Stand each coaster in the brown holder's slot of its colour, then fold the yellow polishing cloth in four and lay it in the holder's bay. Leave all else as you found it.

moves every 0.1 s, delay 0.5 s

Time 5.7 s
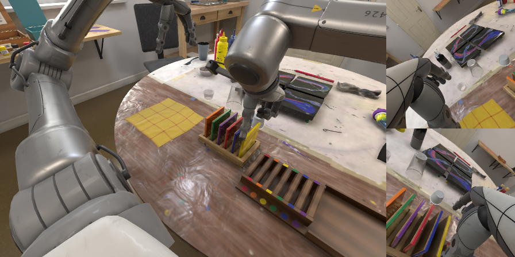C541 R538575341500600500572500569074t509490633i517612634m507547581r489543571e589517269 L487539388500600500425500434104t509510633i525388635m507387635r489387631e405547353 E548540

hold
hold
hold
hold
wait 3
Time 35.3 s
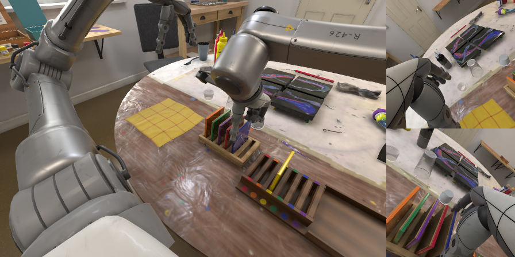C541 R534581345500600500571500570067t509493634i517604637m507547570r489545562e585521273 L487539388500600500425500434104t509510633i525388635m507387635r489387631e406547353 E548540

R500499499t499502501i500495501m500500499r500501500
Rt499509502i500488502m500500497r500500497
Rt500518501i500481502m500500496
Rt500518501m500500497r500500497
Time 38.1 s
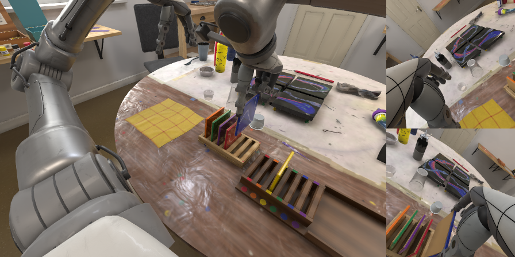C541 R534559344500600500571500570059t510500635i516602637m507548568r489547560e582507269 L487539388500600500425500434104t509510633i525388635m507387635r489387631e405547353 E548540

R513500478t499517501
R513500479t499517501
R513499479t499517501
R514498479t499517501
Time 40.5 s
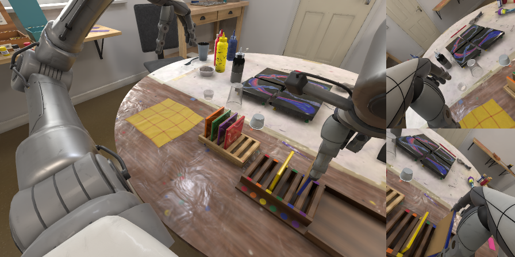C541 R562567303500600500571500570058t510501634i517602637m507548568r489547560e618509240 L490540386500600500425500434104t509510633i525388635m507387635r489387631e408548351 E548540

R500501499t499516501
Rt499516500
Rt499516500
Rt499516500
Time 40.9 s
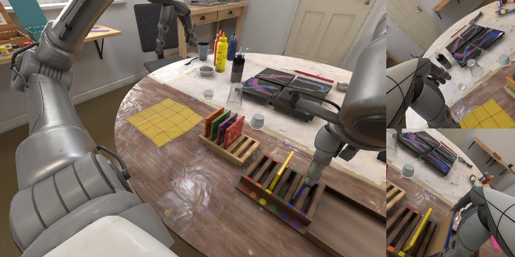C541 R562572303500600500571500570059t510501634i517602637m507548568r489547560e618511241 L490540386500600500425500434104t509510633i525388635m507387635r489387631e408548351 E548540

Rt499516501
R500500498t499516501
R501501497t499516501
R501501497t499516501
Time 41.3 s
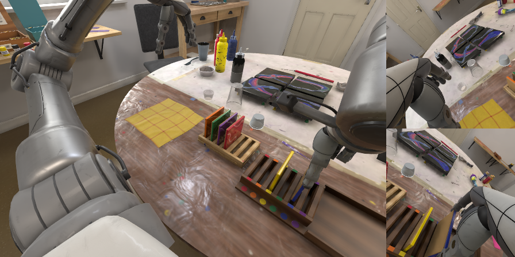C541 R562573303500600500571500570059t510501635i517602637m507548568r489547560e618511241 L490540386500600500425500434104t509510633i525388635m507387635r489387631e408548351 E548540

R500501497t499516501
R500503497t499516501
R500504498t499516501
R500505499t499516500
R499505499t499516500
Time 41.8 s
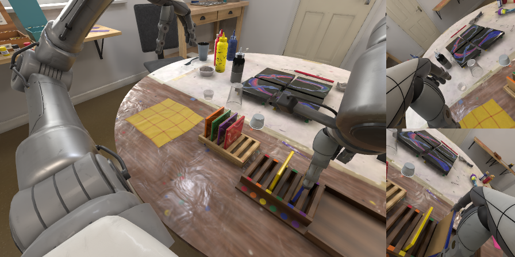C541 R562573303500600500571500570059t510501634i517602637m507548568r489547560e618512241 L490540386500600500425500434104t509510633i525388635m507387635r489387631e408548351 E548540

R499505498t499516500
R500505498t499516501
R500505498t499516501
R500505499t499516501
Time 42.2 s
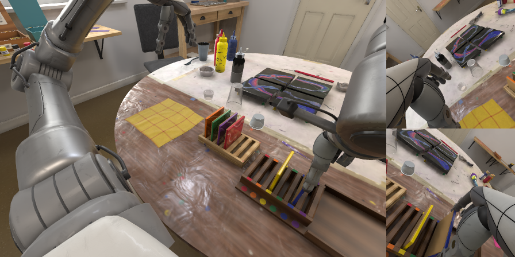C541 R562575303500600500571500570059t510501635i517602637m507548568r489547560e619512241 L490540386500600500425500434104t509510633i525388635m507387635r489387631e408548351 E548540

R500504499t499516501
R500504499t499516501
R500504498t499516501
R500504498t499516501
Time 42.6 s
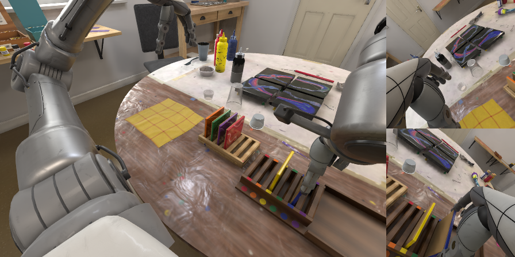C541 R562577302500600500571500570059t510501634i517602637m507548568r489547560e619514242 L490540386500600500425500434104t509510633i525388635m507387635r489387631e408548351 E548540

R500503498t499516500
R500503499t499516500
R499502499t499516500
R499502498t499516501
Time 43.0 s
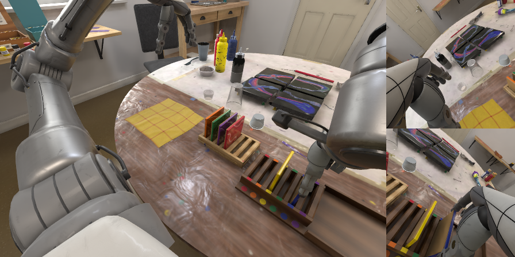C541 R562580303500600500571500570059t510501635i517602637m507548568r489547560e619515243 L490540386500600500425500434104t509510633i525388635m507387635r489387631e408548351 E548540

R499502498t499516501
R500499499t499516501
Rt499516501
Rt499516501
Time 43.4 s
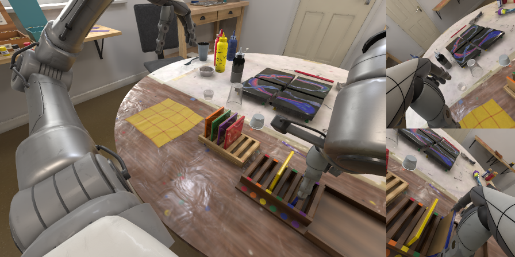C541 R562582302500600500571500570058t510501634i517602637m507548568r489547560e619516243 L490540386500600500425500434104t509510633i525388635m507387635r489387631e408548351 E548540

Rt500516501
R500499498t500516501
Rt500516501
Rt500512501i500490502
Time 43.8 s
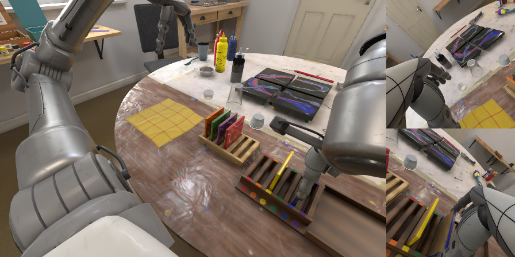C541 R562582302500600500571500570058t510501634i517602637m507548568r489547560e619516243 L490540386500600500425500434104t509510633i525388635m507387635r489387631e408548351 E548540

Rt500504500i500497500
Rt500499500i500499500
Ri500499500
Rt500501500
Rt500501500i500501500
Rt500499501i500502500
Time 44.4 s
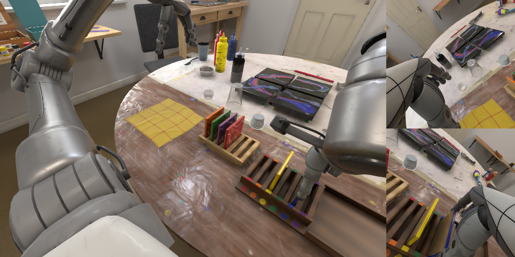C541 R562582302500600500571500570060t510501635i517604637m507548568r489547560e619516243 L490540386500600500425500434104t509510633i525388635m507387635r489387631e408548351 E548540

Rt499494500i500505499m500499504r500499503
Rt499493499i500506498m500499506r500499506
Ri499507498m500500506r500499506
Ri500503499m500500507r500499506
Ri500501500m500500506r500498505
Rt500499500
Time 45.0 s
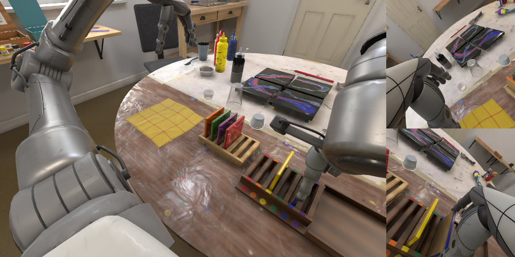C541 R562582302500600500571500570065t510496635i517606636m507548568r489547560e619516243 L490540386500600500425500434104t509510633i525388635m507387635r489387631e408548351 E548540

Rm500500502r500499502
hold
hold
R500498498
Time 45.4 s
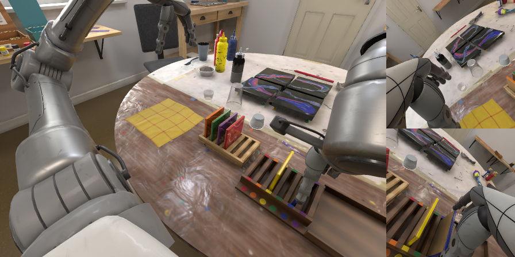C541 R562582302500600500571500570073t509491633i517612634m507547577r489545568e619516243 L490540386500600500425500434104t509510633i525388635m507387635r489387631e408548351 E548540

R500495498
R500492498
R499490499
R499487499
R499485499
R498483502
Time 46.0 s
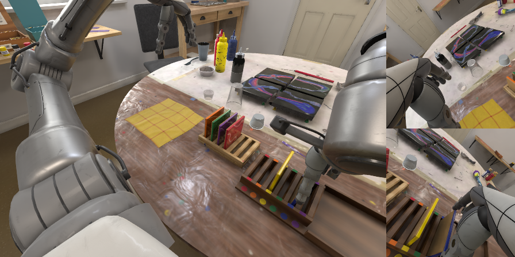C541 R562582302500600500571500570074t509490633i517612634m507547580r489543571e619516243 L490540386500600500425500434104t509510633i525388635m507387635r489387631e408548351 E548540

R496483506
R492486511
R489491515
R487496518
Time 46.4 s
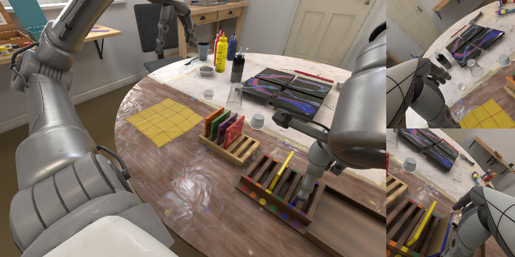C541 R562578302500600500571500570074t509490633i517612634m507547580r489543571e619514242 L490540386500600500425500434104t509510633i525388635m507387635r489387631e408548351 E548540

R486498519
R485500519
R486500518
R486500518
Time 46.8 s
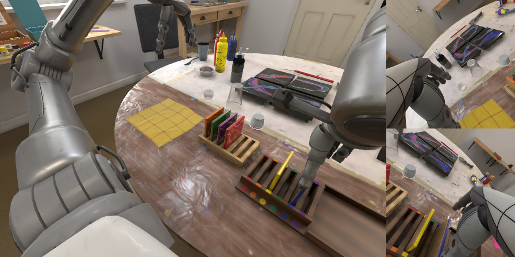C541 R560571305500600500571500570074t509490633i517612634m507547580r489543571e616511243 L490540386500600500425500434104t509510633i525388635m507387635r489387631e408548351 E548540

R487499518
R487499518
R487499519
R486499520
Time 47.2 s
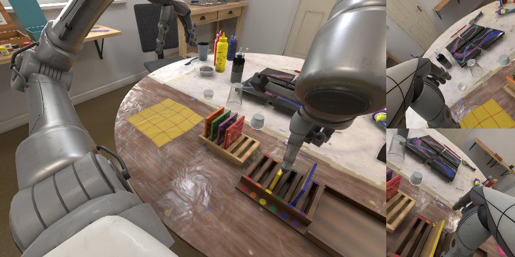C541 R554571313500600499571500570074t509490633i517612634m507547580r489543571e610510250 L490540386500600500425500434104t509510633i525388635m507387635r489387631e408548351 E548540

R487500520
R487500519
R487500518
R487499518
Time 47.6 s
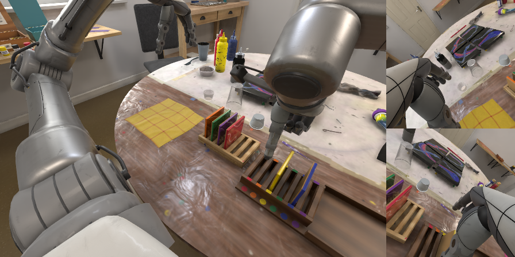C541 R549571322500600499571500570074t509490633i517612634m507547580r489543571e603511257 L490540386500600500425500434104t509510633i525388635m507387635r489387631e408548351 E548540

R486499518
R486499518
R486499518
R486502518
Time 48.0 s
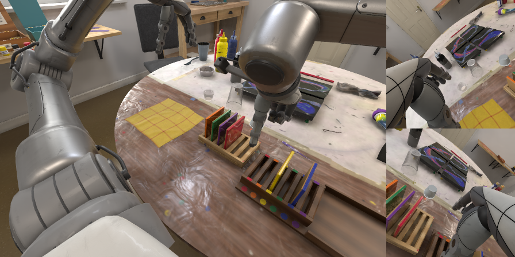C541 R540570332500600499572501570074t509490633i517612634m507547580r489543571e593511264 L487539388500600500425500434104t509510633i525388635m507387635r489387631e405547353 E548540

R487506517
R490511513
R494514507
R498515502
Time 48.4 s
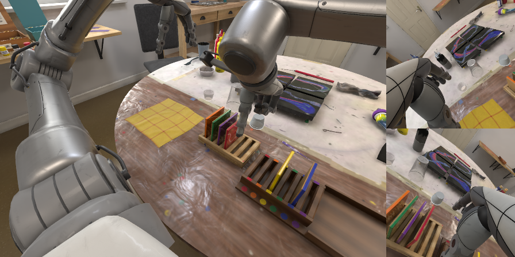C541 R535570340500600499571501570074t509490633i517612634m507547580r489543571e585512269 L487539388500600500425500434104t509510633i525388635m507387635r489387631e405547353 E548540

R500514499
R500512498
R500509498
R500506499
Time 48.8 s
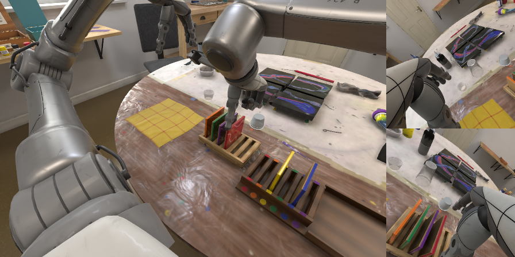C541 R530573348500600499571500570074t509490633i517612634m507547580r489543571e578514274 L487539388500600500425500434104t509510633i525388635m507387635r489387631e406547353 E548540

R500505499
hold
hold
hold
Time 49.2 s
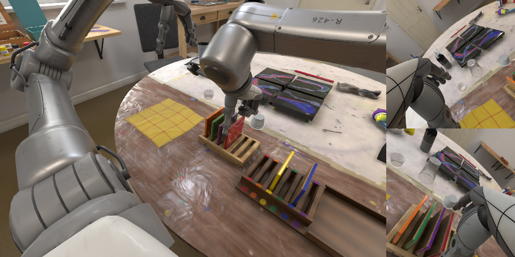C541 R529579349500600500571500570074t509490633i517612634m507547580r489543571e578517275 L487539388500600500425500434104t509510633i525388635m507387635r489387631e406547353 E548540

Rt500503501i499499500
Rt500508502i499494502r500500499
Rt501503500i500499500r500500501
Rt501504500i500498500
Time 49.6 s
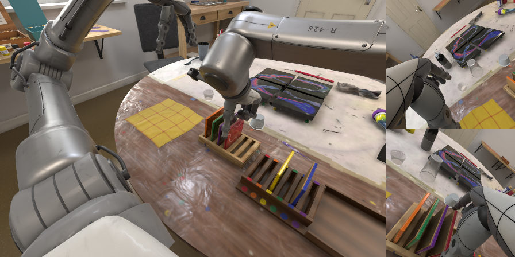C541 R529582349500600500571500570074t509490633i517612634m507547580r489543571e578518275 L487539388500600500425500434104t509510633i525388635m507387635r489387631e406547353 E548540

Rt501505499i500496500r500500501
Rt501508500i500492500
Rt502509500i500490500
Rt500502500i500499500
Rt500508501i500494502m500500499r500500498
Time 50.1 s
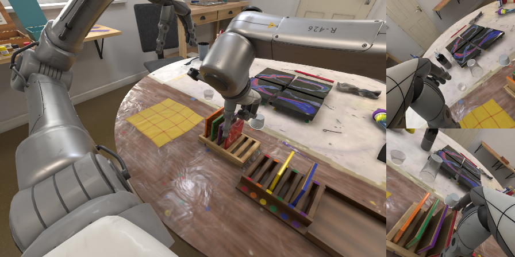C541 R529582349500600500571500570066t510495634i516608636m507547580r489543571e578518275 L487539388500600500425500434104t509510633i525388635m507387635r489387631e406547353 E548540

Rt500515501i500486502m500500496r500500497
Rt501519501i501481502r500500497
Rt500518500m500500497r500500497
Rt500519500i501482501m500500497r500500497
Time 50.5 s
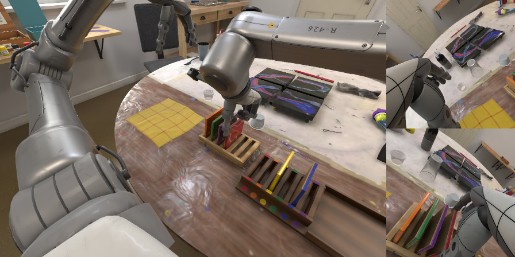C541 R529582349500600500571500570059t510500634i516603635m507547580r489543572e578518275 L487539388500600500425500434104t509510633i525388635m507387635r489387631e406547353 E548540

Rt500519500m500500497r500500497
Rt500519500m500500497r500500497
Rt500519500m500500497r500501497
Rt500519500m500500497r500501497
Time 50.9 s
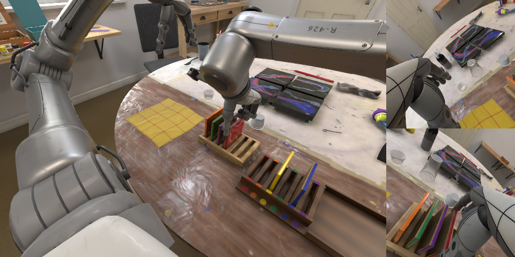C541 R529582349500600500571500570058t511501634i516602636m507547576r489543569e578518275 L487539388500600500425500434104t509510633i525388635m507387635r489387631e406547353 E548540

Rt500519500m500500497r500501497
Rt500519500m500501497r500501498
Rt500519500r500501498
Rt500519500r500501499
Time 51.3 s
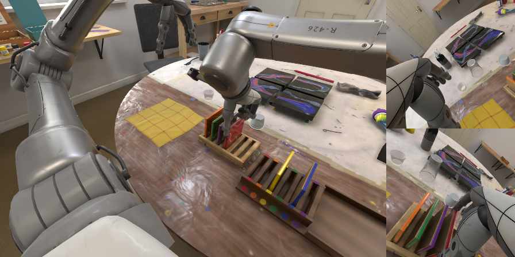C541 R529582349500600500571500570057t511501634i517602636m507547573r489543565e578518275 L487539388500600500425500434104t509510633i525388635m507387635r489387631e406547353 E548540

R500498499t500519500r500501499
R500495499t500519500
R500492499t500519500
R500488499t500519500
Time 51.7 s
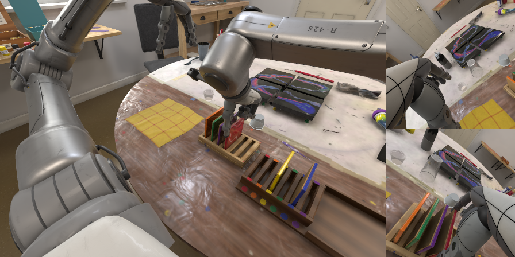C541 R529582349500600500571500570058t511501634i517602636m507548569r489545561e578518275 L487539388500600500425500434104t509510633i525388635m507387635r489387631e406547353 E548540

R499485499t500519500
R499482499t500519500
R500480497t500519500
R503480493t500519500
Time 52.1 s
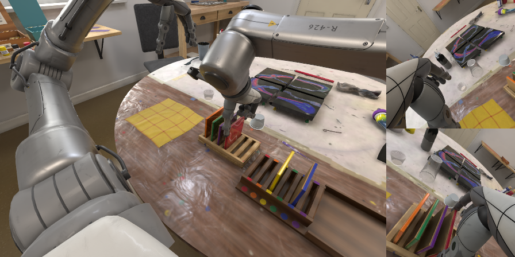C541 R529581349500600500571500570058t511501634i517602636m507548568r489546560e578518275 L487539388500600500425500434104t509510633i525388635m507387635r489387631e406547353 E548540

R505484488t500519500e507496495
R507489484t501519500
R508494482t501519500
R509496480t501519500
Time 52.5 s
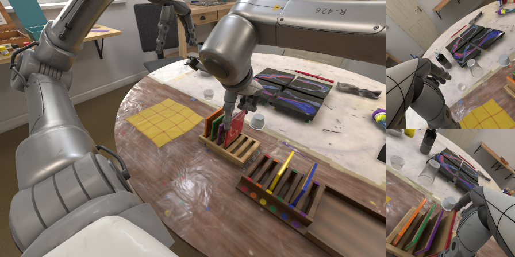C541 R529575349500600500571500570058t511501634i517602636m507548568r489546560e577515275 L487539388500600500425500434104t509510633i525388635m507387635r489387631e406547353 E548540

R509497478t501519500
R509498478t501519500
R508498479t501519500
R507499480t501519500
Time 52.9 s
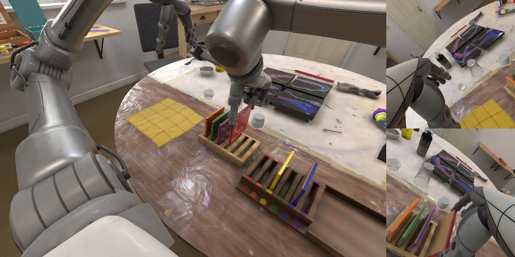C541 R531569344500600500571500570058t511501634i517602636m507548568r489546560e581512272 L487539388500600500425500434104t509510633i525388635m507387635r489387631e406547353 E548540

R507499479t501519500
R508500479t501519500
R509500479t501519500
R509501481t501519500
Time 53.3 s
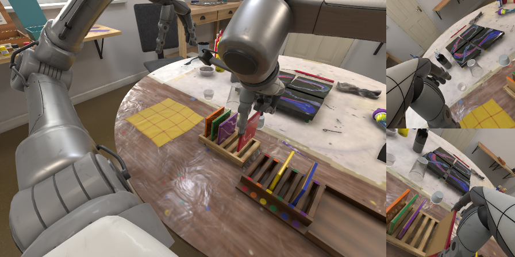C541 R535568336500600501571500570058t511501634i517602636m507548568r489546560e587510268 L487539388500600500425500434104t509510633i525388635m507387635r489387631e406547353 E548540

R508503485t501519500
R505505490t501519500
R503506494t501519500
R502506496t501519500
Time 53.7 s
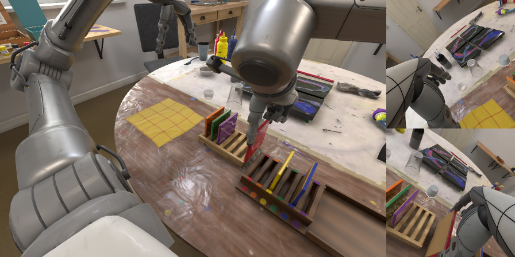C541 R538569327500600501571500570058t511501634i517602636m507548568r489546560e593509263 L487539388500600500425500434104t509510633i525388635m507387635r489387631e406547353 E548540

R501504498t501519500
Rt501519500
Rt501519500
Rt501519500
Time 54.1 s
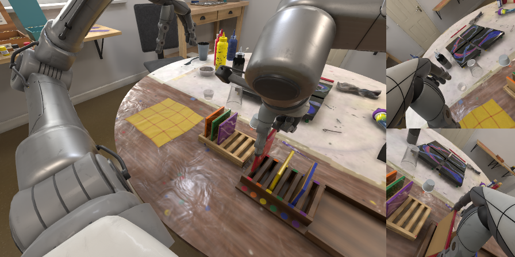C541 R544571321500600500571500570058t511501634i517602636m507548568r489546560e600510259 L490539386500600500425500434104t509510633i525388635m507387635r489387631e408547351 E548540

Rt501519500
R499499498t501519500
R499500497t501519500
R499501496t501519500
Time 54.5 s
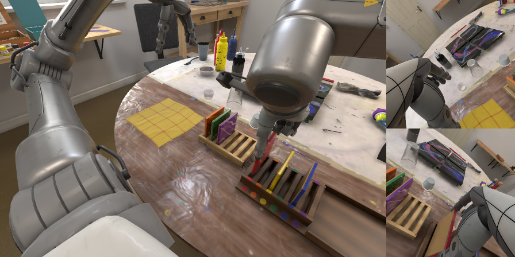C541 R544573320500600500571500570058t511501634i517602636m507548568r489546560e601511259 L490539386500600500425500434104t509510633i525388635m507387635r489387631e408547351 E548540

R499501497t501519500
R499502498t501519500
R499503499t501519500
R500504499t501519500
R500504498t501519500
R500504498t501519500
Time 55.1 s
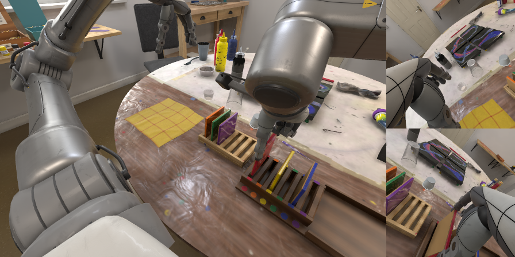C541 R541573321500600500571500570058t511501634i517602636m507548568r489546560e598510260 L487539388500600500425500434104t509510633i525388635m507387635r489387631e405547353 E548540

R500505498t501519500
R500505498t501519500
R500505499t501519500
R500505499t502519500
